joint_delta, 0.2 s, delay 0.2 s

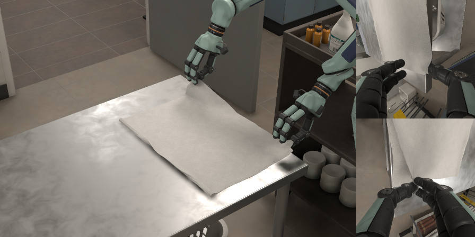R joints 38 48 26 78 -29 46 -72, 735 -387 73, 34 34 -88, 62 62 48, 0, tips 0 -7 177, 15 5 179, -15 9 178. L joints -85 72 -24 106 -48 55 125, 395 -110 37, 51 49 -71, -51 -49 -71, 50, tips 0 37 176, 15 -35 178, -15 -35 178. Torso joints 585. Camera 483 1478 1191, 14 -81 -57, -99 -17 0

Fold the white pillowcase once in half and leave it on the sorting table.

R500500500500500500500501t500527485i500480490m500480490 L499500501497501505497501t500500500i500500500m500499500
